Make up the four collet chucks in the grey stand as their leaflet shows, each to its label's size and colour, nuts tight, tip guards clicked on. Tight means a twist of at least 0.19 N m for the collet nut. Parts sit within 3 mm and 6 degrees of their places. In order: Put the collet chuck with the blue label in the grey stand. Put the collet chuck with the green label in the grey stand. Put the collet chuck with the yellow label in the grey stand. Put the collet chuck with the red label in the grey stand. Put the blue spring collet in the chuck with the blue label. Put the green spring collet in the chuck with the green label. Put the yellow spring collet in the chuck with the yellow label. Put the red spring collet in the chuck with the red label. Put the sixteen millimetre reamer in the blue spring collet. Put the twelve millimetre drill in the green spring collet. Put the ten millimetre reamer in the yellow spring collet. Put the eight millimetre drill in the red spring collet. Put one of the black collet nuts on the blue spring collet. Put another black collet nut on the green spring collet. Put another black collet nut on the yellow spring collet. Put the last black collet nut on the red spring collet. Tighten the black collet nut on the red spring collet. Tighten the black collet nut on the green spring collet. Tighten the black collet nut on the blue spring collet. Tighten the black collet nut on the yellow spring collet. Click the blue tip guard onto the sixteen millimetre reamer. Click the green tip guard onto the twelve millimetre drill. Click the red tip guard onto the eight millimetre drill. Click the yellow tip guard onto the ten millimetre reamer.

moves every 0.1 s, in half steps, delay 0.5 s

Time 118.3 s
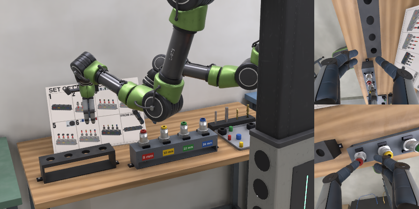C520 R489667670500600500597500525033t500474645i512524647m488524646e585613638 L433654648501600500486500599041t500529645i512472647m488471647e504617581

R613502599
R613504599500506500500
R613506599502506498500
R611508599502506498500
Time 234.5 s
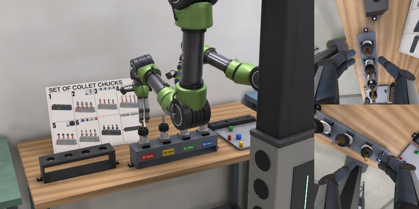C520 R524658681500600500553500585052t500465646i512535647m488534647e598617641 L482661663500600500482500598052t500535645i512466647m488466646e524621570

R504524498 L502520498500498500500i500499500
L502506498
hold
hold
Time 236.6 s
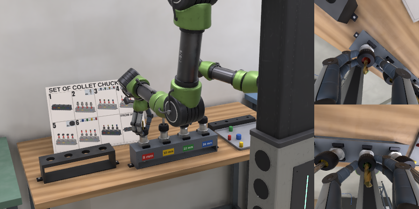C520 R523676681502600500590498544033t500474645i512524646m488525646e604619635 L482676664499600499563501578034t500526645i512475646m488475646e519621576

hold
hold
L500498498
Rt500510497i500493498m500492498 Lt500489497i500508498m500508498
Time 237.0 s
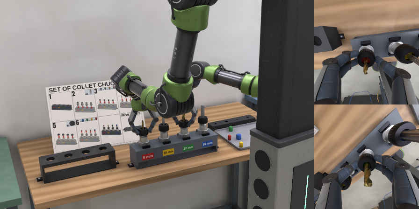C520 R524676681501600499595499469033t500474645i512524646m488525647e612621628 L482676664499600501599501511034t500526645i512475646m488475646e512618587

R502498498t500504499i500497499m500497499 Lt500496499i500503499m500503499
R502498498500494500500t500499500i500501500m500501500 L500498500500494500500t500501500i500499500m500499500
R502498498500462500500t500498500i500502500m500502500 L500498500500462500500t500502500i500498500m500498500
R502498498500424498500t500497500i500503500m500503500 L500498500500424500500t500503500i500497500m500497500
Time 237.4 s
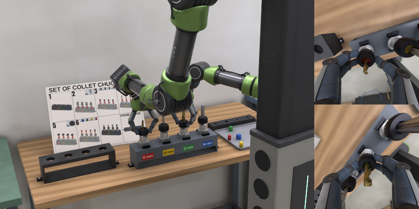C520 R523676681500600499591500459033t500475645i512524646m488525647e612621627 L482676664500600500600500500034t500526645i512475646m488475647e511617590

R502500498500392500500t500496500i500504500m500504500 L502498498500392500500t500503500i500497500m500497500
R502498498500378500500 L502498498500378500500m500497500
R502498498500372502500 L502498498502374500500i500498500
R500498498500370502500 L502498498502372500500
R500498498498370502500i500501500 L502498500502372500500m500499500
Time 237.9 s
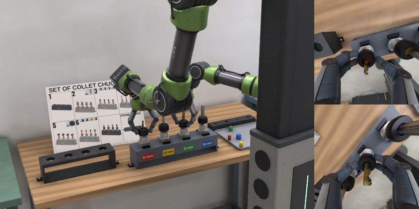C520 R523676680501600499595499468037t500472645i512526647m488527647e612621628 L482675664500600500599500510038t500528645i512473646m488473647e511617590

R500498500498372502500 L502498500502372500500
R500496500498372500500 L502498500502372502500
R502498500498376500500 L502498500502376502500
R502496498498408500500 L502498500504408502500
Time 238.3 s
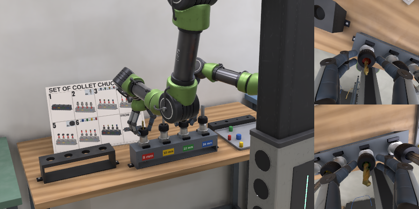C520 R524676680501600500594498533044t500469645i512530647m488530647e608620632 L482675664500600499572501570043t500531645i512470646m488470647e516620581

R502498498498446498500
hold
hold
hold
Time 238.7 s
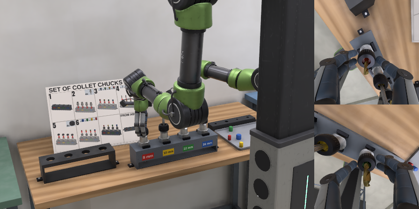C520 R523676680500600501549499587044t500469645i512530647m488531647e600618639 L482676664501600499508501600044t500531645i512470646m488470647e522621572

hold
R502498500500502500500t500505500i500495500m500495500 Lt500495500i500505500m500505500
hold
R502498500500504500500i500495500m500494500 L502498498500502500500t500495500m500505500
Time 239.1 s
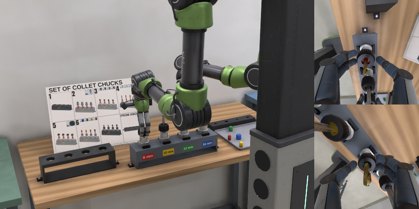C520 R524676680500600500519500598045t500469645i512530647m488531647e594615643 L482675664500600501477500597044t500531645i512470646m488470647e524621569

Rt500499500i500495500m500494500 Lt500495500i500505500m500505500
R500498498500504500500t500499500i500499500m500494500 L502498498500504500500t500501500i500505500m500500499
R500498498500510502500t500504499i500498499m500498499 L502500498500510500500t500497499i500501499m500502499
R500498498500546502500t500510498i500495499m500495498 L502500498500546500500t500492498i500504499m500506499
R502500498502586500500t500514496i500491498m500491497 L504500498498586500500t500488497i500507498m500509498
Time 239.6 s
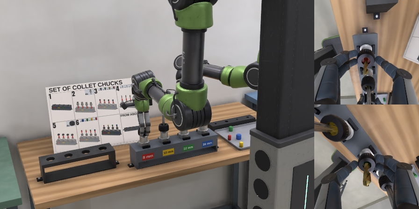C520 R524676680501600500519500598038t500472645i512527647m488527647e594615644 L482675664500600500477500597038t500528645i512473646m488473647e524621569

R502500498502622500500t500514496i500491498m500490497 L502498498500622500500t500490497i500506498m500507498
R502498498500642500500i500491497m500489497 L502498498500644500500t500489497i500506498m500507498
R502498500500654502500 L502498498502654500500t500488496i500507498m500508498
R502498500500658502500 L502498500502658500500t500486496i500508498m500509498
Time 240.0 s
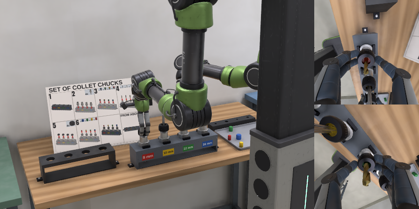C520 R523676680501600500521500598037t500471645i512526647m488525647e594615644 L482675664500600500479500598036t500527646i512475647m488473646e524621569

R502498500502654504500i500491498 L502498500500656498500
R502498498502648504500 L502498498500650498500t500487496
R500498498504624504500 L502498498498624498500
R500498498504580504500 L502498498498580498500
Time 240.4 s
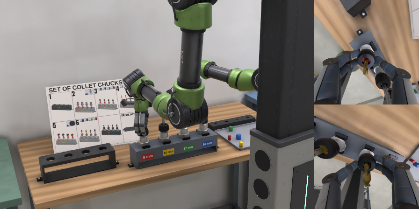C520 R523676680502600500570499571034t500473645i512525646m488525647e602618638 L482676663499600499534501594033t500526645i512476646m488475646e521621573

L502498498498540498500
hold
R500498498
hold
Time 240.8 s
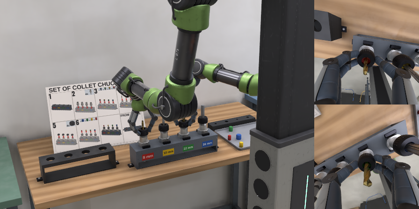C520 R524676680502600499600498493034t500473645i512524646m488524647e610621629 L482676664499600501594501535033t500526645i512476646m488475646e514619584

R500498498500500500500t500511497i500492498m500491498 Lt500490497i500507498m500508498
Rt500504499i500497499m500497499 Lt500496499i500503499m500503499
R500498498500494500500t500499500i500501500m500501500 L500498498500494500500t500501500i500499500m500499500
R502498498500462500500t500498500i500502500m500502500 L500498498500462500500t500502500i500498500m500498500
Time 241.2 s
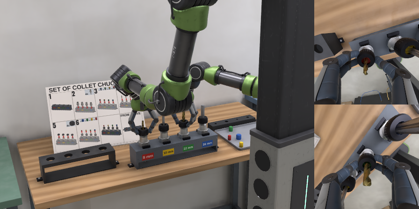C520 R523676681500600500591500459034t500473645i512525646m488524647e613621627 L482676664500600500600500501033t500525645i512475646m488475646e511617590

R502498498500424500500t500497500i500503500m500503500 L500498498500424500500t500503500i500497500m500497500
R502500498500394500500t500497500i500503500m500503500 L500498498500392500500t500503500i500497500m500497500
R500498498500378500500 L502498500502378500500
R500498500500374500500i500502500m500503500 L502498500502374500500
R500498500498372502500 L502498500502372500500i500499500m500499500
